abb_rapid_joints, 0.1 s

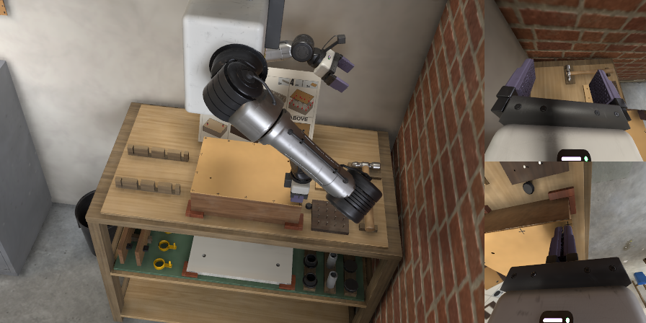R joints 57 13 -127 105 42 -63 -65, 239 -31 149, 0 0 -100, 1 -100 0, 2. L joints -31 14 16 136 32 -44 164, 352 324 373, 89 -13 -44, -18 -98 -6, 94. Torso joints 608. Base. Camera 130 -1105 1416, -5 69 -73, 99 12 5
T_ROB_R: MoveAbsJ [57.2,12.7,-127.4,104.8,42.0,-63.4,-65.3], vmax, fine, tool0;
T_ROB_R: g_MoveTo 1.9;
T_ROB_L: MoveAbsJ [-31.1,14.1,15.7,136.2,32.3,-44.1,163.8], vmax, fine, tool0;
T_ROB_L: g_MoveTo 94.0;
Set_torso [608.3];
Set_base [0.0,0.0,0.0];

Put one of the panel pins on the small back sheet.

T_ROB_R: MoveAbsJ [57.5,12.8,-127.3,105.3,42.1,-63.6,-65.2], vmax, fine, tool0;
T_ROB_R: g_MoveTo 0.0;
